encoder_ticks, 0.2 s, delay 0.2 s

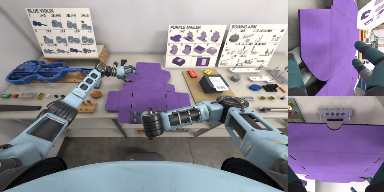R joints 60 26 -95 132 28 -102 11, 346 -28 26, 50 1 -86, -1 100 0, 112, tips 19 -93 114, 19 94 114, -19 94 113, -19 -95 113. L joints 49 24 -43 58 100 -54 98, 653 80 58, 35 -81 -47, -3 -51 86, 61, tips 19 39 131, 19 -39 131, -19 -38 131, -19 39 131. Torso joints 701. Base. Head 0 55. Camera 126 1 540, 57 0 -82, 0 -100 0
2726,2339,968,3546,2362,888,2171,112,19,-93,114,19,94,114,-19,94,113,-19,-95,113,2602,2324,1564,2707,3183,1433,3166,61,19,39,131,19,-39,131,-19,-38,131,-19,39,131,701,0,0,2048,2049,2673

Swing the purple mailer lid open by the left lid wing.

2785,2406,885,3525,2155,959,2174,112,18,-94,113,19,95,113,-19,94,113,-19,-95,113,2601,2324,1564,2707,3183,1434,3166,61,19,39,131,19,-39,131,-19,-39,131,-19,38,131,702,0,0,2048,2049,2673
